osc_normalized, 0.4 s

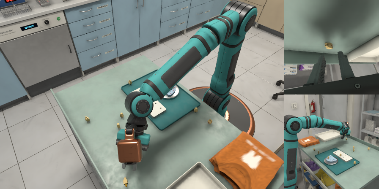R 842 43 61, 56 37 -74, -55 84 0, 28. Camera 1004 286 732, -47 -50 -72, -72 69 -1

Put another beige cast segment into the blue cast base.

[0.097, 0.013, -0.017, 0.173, -0.164, 0.494, 0.50]
